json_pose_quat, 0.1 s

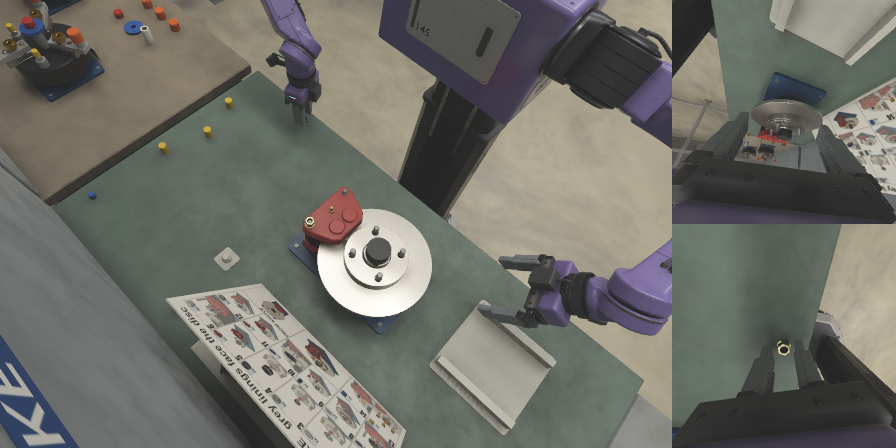R 247 -277 32, 0 0 -100, -94 -35 0, 30. L 354 351 199, 16 -62 -77, 97 25 0, 94. Base. Camera 735 280 888, -34 -28 -90, -71 70 5
{"right": {"position": [0.247, -0.277, 0.032], "rotation": [0.000, 0.823, -0.568, -0.002], "gripper": 0.030}, "left": {"position": [0.354, 0.351, 0.199], "rotation": [0.272, 0.576, 0.743, -0.208], "gripper": 0.094}, "base": [0.000, 0.000, 0.000]}

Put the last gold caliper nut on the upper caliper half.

{"right": {"position": [0.246, -0.277, 0.021], "rotation": [0.000, 0.823, -0.569, -0.002]}}
